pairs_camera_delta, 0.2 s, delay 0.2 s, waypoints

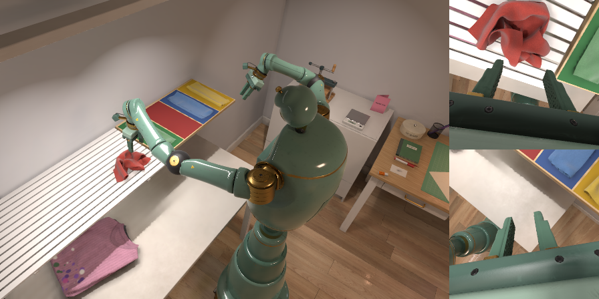R 96 -277 1613, -55 68 49, -25 -70 67, 30. L -391 -21 1404, -17 67 73, 46 -60 65, 60. Base. Camera 2302, 8 -71 -70

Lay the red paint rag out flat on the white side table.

R: position x=+0 y=+0 z=-1 rotation rx=-0.3 ry=+0.0 rz=+0.4 | L: position x=+2 y=+3 z=+5 rotation rx=+0.0 ry=+2.2 rz=+2.8 | base forward=+0 left=+0 turn_left=+0.1
